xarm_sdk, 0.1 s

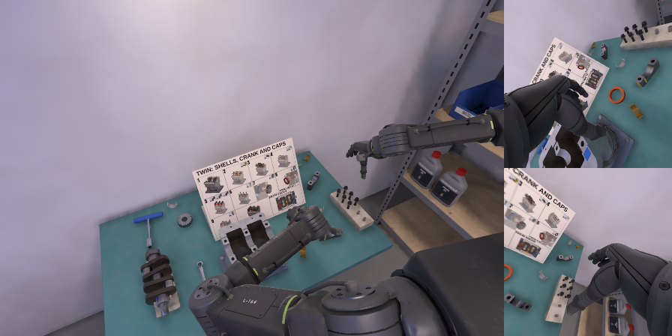R 555 -79 339, 0 0 -100, 100 0 0, 81, tips 13 -10 103, 18 89 104, 3 89 105, -11 90 102, -24 88 86. L 450 136 209, 2 11 -99, -98 21 0, 43, tips 13 -1 104, 13 -78 105, 5 -37 62, -9 -33 56, -18 -33 50. Base. Camera 12 349 976, 69 -11 -72, -20 -98 -4
right.set_servo_cartesian([554.8, -78.7, 339.4, -179.9, 0.1, 90.0])
right.set_gripper_position(850)
right.move_thumb(12.5, -10.3, 103.3)
right.move_index(17.8, 89.0, 104.3)
right.move_middle(3.3, 89.5, 105.3)
right.move_ring(-10.6, 89.9, 102.2)
right.move_little(-23.7, 87.8, 85.8)
left.set_servo_cartesian([450.1, 136.1, 209.5, 179.8, 6.4, -102.1])
left.set_gripper_position(457)
left.move_thumb(13.1, -1.3, 104.2)
left.move_index(13.1, -77.5, 105.2)
left.move_middle(4.9, -37.0, 62.2)
left.move_ring(-8.5, -33.2, 56.1)
left.move_little(-17.8, -32.8, 50.3)
base.move(0.0, 0.0, 0.0)

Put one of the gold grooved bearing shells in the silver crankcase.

right.set_servo_cartesian([554.8, -78.7, 339.3, -179.9, 0.0, 90.0])
left.set_servo_cartesian([452.8, 121.2, 156.3, 180.3, 8.1, -104.2])
left.set_gripper_position(459)
left.move_thumb(12.9, -2.0, 104.5)
left.move_middle(4.9, -37.0, 62.1)
left.move_ring(-8.6, -33.3, 55.9)
left.move_little(-17.4, -33.3, 50.7)
